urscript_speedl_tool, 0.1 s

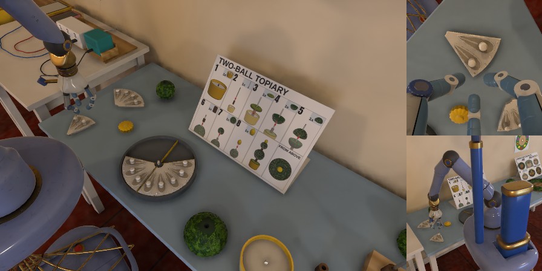R -419 647 725, -4 100 3, 35 -1 94, 29, tips 0 -23 147, 19 11 147, -20 11 147. Base. Camera 743, 3 74 68, 100 -4 0

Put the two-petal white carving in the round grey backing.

speedl(in_tool([0.018, -0.023, 0.043, -0.02, -0.13, 0.35]), a=5)
rq_move(203)
set_thumb([0.000, 0.000, 0.000])
set_index([0.000, 0.000, 0.000])
set_middle([0.000, 0.000, 0.000])
set_base([0.000, 0.000, 0.00])
